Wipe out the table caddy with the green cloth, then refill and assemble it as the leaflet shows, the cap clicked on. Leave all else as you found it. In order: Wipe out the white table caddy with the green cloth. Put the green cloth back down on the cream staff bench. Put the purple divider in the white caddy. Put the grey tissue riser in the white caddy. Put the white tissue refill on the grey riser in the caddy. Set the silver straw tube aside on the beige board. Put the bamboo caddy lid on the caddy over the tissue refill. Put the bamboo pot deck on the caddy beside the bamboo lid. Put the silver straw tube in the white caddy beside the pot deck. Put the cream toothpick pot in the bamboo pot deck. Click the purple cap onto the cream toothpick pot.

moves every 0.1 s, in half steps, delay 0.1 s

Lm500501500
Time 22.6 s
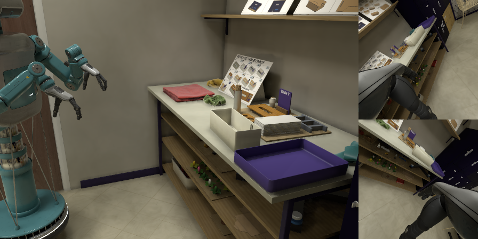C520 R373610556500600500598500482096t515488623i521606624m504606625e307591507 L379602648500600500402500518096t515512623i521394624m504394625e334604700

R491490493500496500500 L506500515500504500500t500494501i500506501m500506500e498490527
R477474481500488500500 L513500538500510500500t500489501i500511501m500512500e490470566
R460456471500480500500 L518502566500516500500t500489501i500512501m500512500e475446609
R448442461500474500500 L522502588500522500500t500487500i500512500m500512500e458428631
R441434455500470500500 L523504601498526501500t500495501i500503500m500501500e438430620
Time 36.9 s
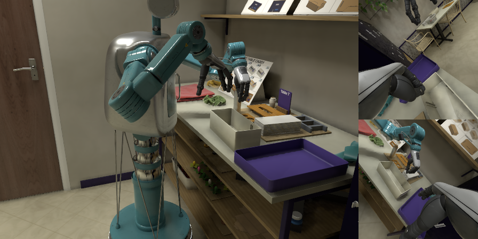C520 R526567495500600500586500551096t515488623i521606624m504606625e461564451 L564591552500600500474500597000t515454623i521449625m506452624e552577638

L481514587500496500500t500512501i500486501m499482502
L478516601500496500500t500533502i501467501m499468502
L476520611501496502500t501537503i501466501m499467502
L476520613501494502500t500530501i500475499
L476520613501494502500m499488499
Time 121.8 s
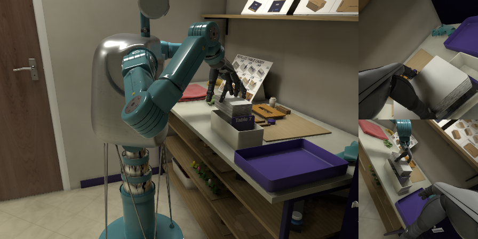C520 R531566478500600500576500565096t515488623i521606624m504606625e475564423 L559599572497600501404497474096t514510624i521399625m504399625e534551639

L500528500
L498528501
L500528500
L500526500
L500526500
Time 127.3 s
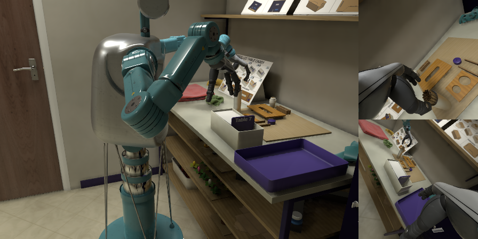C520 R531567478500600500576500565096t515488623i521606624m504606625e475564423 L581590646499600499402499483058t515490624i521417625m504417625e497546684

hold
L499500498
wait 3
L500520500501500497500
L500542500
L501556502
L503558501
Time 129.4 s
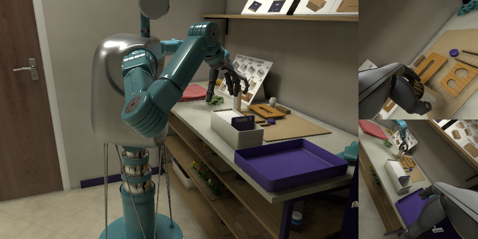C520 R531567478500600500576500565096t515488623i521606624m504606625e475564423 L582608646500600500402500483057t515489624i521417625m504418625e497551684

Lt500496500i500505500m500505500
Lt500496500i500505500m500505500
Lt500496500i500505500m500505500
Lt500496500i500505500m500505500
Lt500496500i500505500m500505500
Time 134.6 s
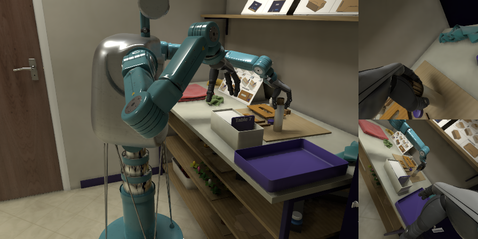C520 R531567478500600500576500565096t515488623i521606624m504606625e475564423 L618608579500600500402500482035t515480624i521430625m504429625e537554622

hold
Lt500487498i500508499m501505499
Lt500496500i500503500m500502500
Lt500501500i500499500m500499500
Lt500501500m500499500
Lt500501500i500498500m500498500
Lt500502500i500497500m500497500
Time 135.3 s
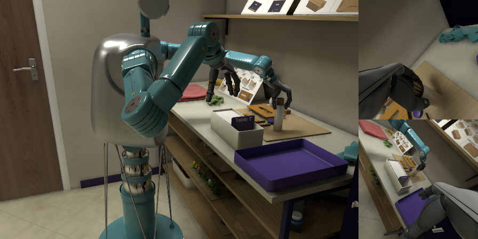C520 R531567478500600500576500565096t515488623i521606624m504606625e475564423 L618608579500600500402500482038t515482625i521429625m504428626e537554622

Lt500505500i500494500m500493500
Lt500510500i500489500m500489500
Lt500508500i500490500
Lt500505500
hold
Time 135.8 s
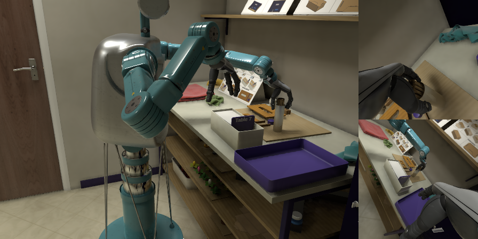C520 R531567478500600500576500565096t515488623i521606624m504606625e475564423 L618609579500600500402500482058t515490625i521417625m504417626e537554622

hold
L500496500
L500476500
L500450500
L500422504
L499412513e501450513
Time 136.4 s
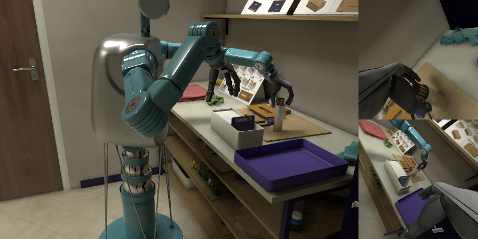C520 R531567478500600500576500565096t515488623i521606624m504606625e475564423 L618602579500600500402500482060t515491625i521416625m504416626e538551622

L496432543501498502500
L495466573
L494508593500496500500
L495536595500496500500
L492550594500496500500
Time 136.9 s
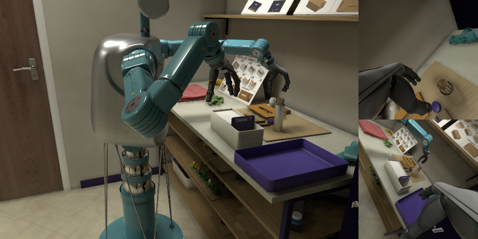C520 R531567478500600500576500565096t515488623i521606624m504606625e475564423 L616592594500600500402500480060t515491625i521416625m504416626e536545634

L492550592500496500500e479520565
L493550591500496500500e474518560
L493552591498496501500e473520556
L494552593498496501500
L492550592501496502500
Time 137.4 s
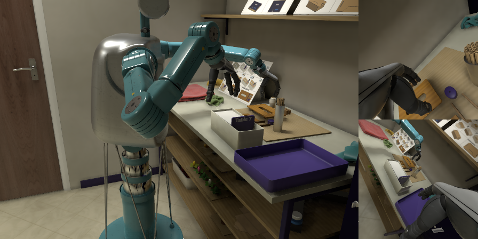C520 R531567478500600500576500565096t515488623i521606624m504606625e475564423 L615605618500600500403500476060t515491625i521416625m504416626e529551651

L493548591502496499500
L493548585500496500500
L495538569500496500500
L497528551
L499516529500498500500
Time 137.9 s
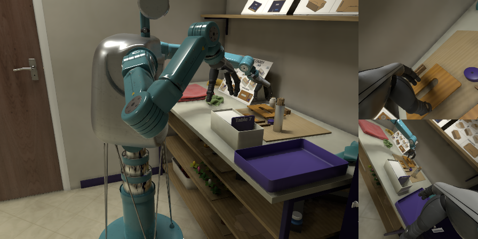C520 R531566478500600500576500565096t515488623i521606624m504606625e475564423 L613617639500600500404500473060t515491625i521416625m504416626e523557661

L500506511
hold
hold
L498518501
L498538501e502510495
L500548500
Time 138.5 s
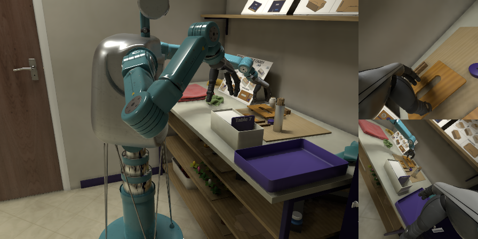C520 R531566478500600500576500565096t515488623i521606624m504606625e475564423 L613619642500600500404500472060t515491625i521416625m504416626e522558662

L501544497
L500538500
L498532501
L500528500
L499526498
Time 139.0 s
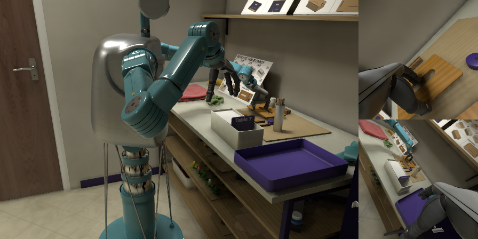C520 R531566478500600500576500565096t515488623i521606624m504606625e475564423 L613630642500600500404500472060t515491625i521416625m504416626e523562659

L500516500
L501506502
hold
L500502500
Lm500499500
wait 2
Lt500494500i500506500m500506500
Lt500489500i500511500m500512500
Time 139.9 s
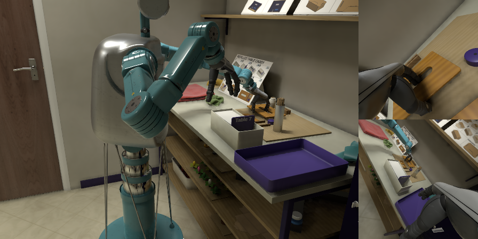C520 R531567478500600500576500565096t515488623i521606624m504606625e475564423 L613634642500600500404500472060t515491625i521416625m504416625e523564658

Lt500489500i500512500m500512500
Lt500490500i500505500m500506500
Lt501498499m500502499
Lt501490498i499505499m500504498
Lt502483497i499511498m501507498
Lt501480496i499512497
Lt501479496i500513497m500509498
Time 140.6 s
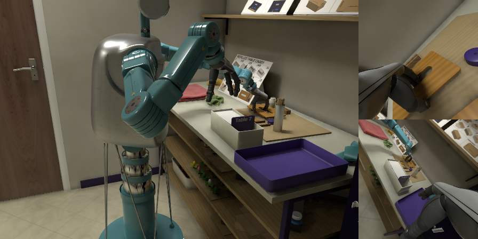C520 R531567478500600500576500565096t515488623i521606624m504606625e475564423 L613634642500600500404500472043t515484624i521426625m504425625e523564658

Lm500509498
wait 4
L500484500
L499456498
L488428492
L472410479e484454535
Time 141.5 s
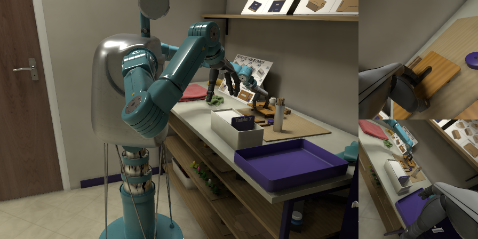C520 R531567478500600500576500565096t515488623i521606624m504606625e475564423 L612628641500600500404500472043t515484624i521426625m504426626e522563659

L449418464e477456539
L428442449e473468539
L413466438
L408480431
L406484428
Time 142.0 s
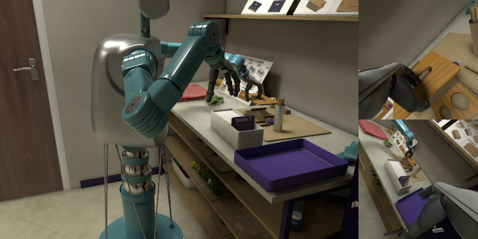C520 R531567478500600500576500565096t515488623i521606624m504606625e475564423 L596613630500600500404500472043t515484624i521426625m504426626e516554669

L406486428
L411486424e505496496
L416488419e517496483
L420486414e529498469
L424484408e540504454
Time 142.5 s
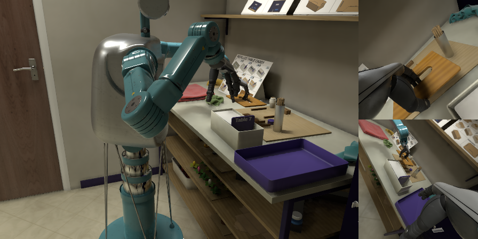C520 R531566478500600500576500565096t515488623i521606624m504606625e475564423 L573609610501600500404501472043t515484624i521426625m504426626e516554670

L429484404e549502439
L435484401e554502425
L440484399e555502411
L448482398e553490401
L456484408e546470404
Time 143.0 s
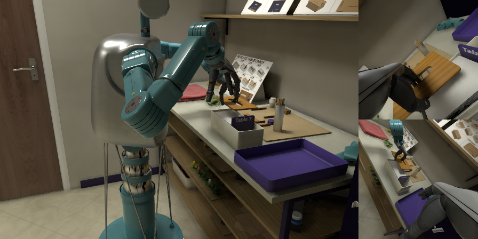C520 R531566478500600499576501565096t515488623i521606624m504606625e475564423 L556605585500600500404500472043t515484624i521426625m504426626e528554654

L467486427e533460420
L478490455e519464445
L489494478e509474473
L497498493e503484490
hold
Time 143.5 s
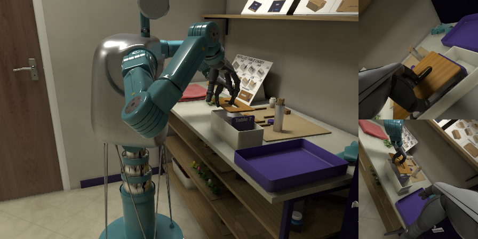C520 R531567478500600500576501565096t515488623i521606624m504606625e475564423 L550603571500600500404500472043t515484624i521426625m504426626e535547636

hold
hold
L502516499502500495500e503494490
L502532499504500490500e505490481
L502540499504500490500e504500479
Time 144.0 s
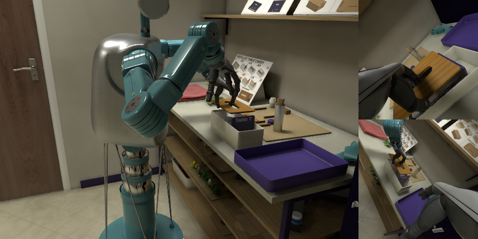C520 R531567478500600500576500565096t515488623i521606624m504606625e475564423 L550605571502600501404502472043t515484624i521426625m504426626e535545635

L501540497503500492500e504514483
L500534496
L501528493
L500520496
L499516498
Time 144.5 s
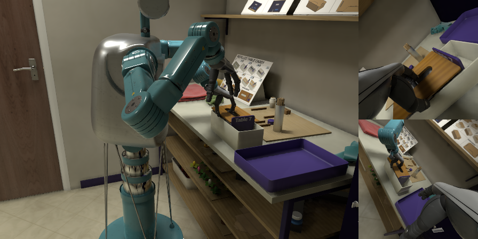C520 R531567478500600500576500565096t515488623i521606624m504606625e475564423 L551614570506600503404507472043t515484624i521426625m504426626e536548631

L496508500
L493502499
L496500500499500503500
L500502500498500505500
L503504501499500507500
